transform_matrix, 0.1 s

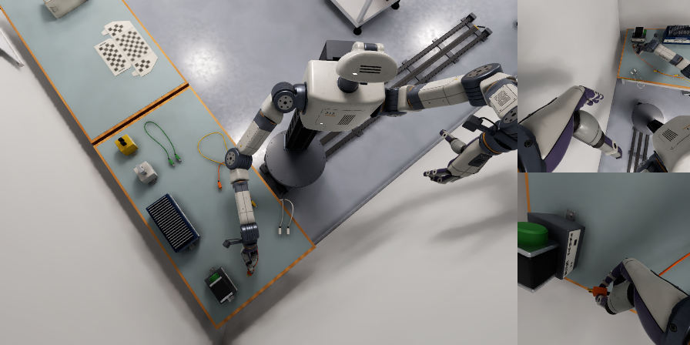R 747 -332 81, 93 26 -28, -21 -24 -95, 3, tips 14 33 124, 16 57 126, 6 45 63, -10 43 56, -22 42 51. L 386 154 721, -48 -8 -87, -87 16 46, 96, tips 15 12 123, 21 -106 124, 4 -106 125, -13 -107 122, -28 -104 102. Base. Camera 634 -364 1450, -24 4 -97, -2 100 5
right matrix: 0.314 -0.214 0.925 0.747 -0.935 -0.241 0.261 -0.332 0.167 -0.947 -0.276 0.081; gripper: 0.003; thumb: 0.014 0.033 0.124; index: 0.016 0.057 0.126; middle: 0.006 0.045 0.063; ring: -0.010 0.043 0.056; little: -0.022 0.042 0.051
left matrix: -0.100 -0.872 -0.479 0.386 -0.984 0.157 -0.081 0.154 0.146 0.463 -0.874 0.721; gripper: 0.096; thumb: 0.015 0.012 0.123; index: 0.021 -0.106 0.124; middle: 0.004 -0.106 0.125; ring: -0.013 -0.107 0.122; little: -0.028 -0.104 0.102
base: 0.000 0.000 0.000

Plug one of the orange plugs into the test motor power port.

right matrix: 0.177 -0.157 0.972 0.763 -0.980 -0.124 0.158 -0.349 0.096 -0.980 -0.176 0.063; gripper: 0.000; thumb: 0.016 0.047 0.120; index: 0.018 0.042 0.120; middle: 0.006 0.045 0.064; little: -0.022 0.042 0.052
left matrix: -0.100 -0.872 -0.479 0.386 -0.984 0.158 -0.081 0.154 0.146 0.464 -0.874 0.721
